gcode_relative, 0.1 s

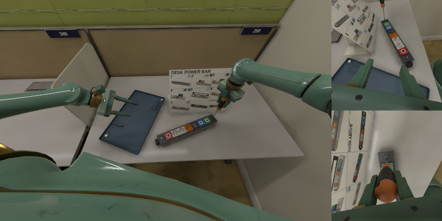R 573 -172 953, 0 0 -100, -71 -71 1, 33. L 374 278 999, 34 -75 -57, -94 -19 -30, 55. Base. Head 16 54. Camera 116 20 1425, 56 16 -81, 27 -96 0

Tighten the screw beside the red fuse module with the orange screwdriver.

T1 G91 G1 X0.0 Y0.0 Z0.0 A0.0 B0.0 C-2.7 S22.8
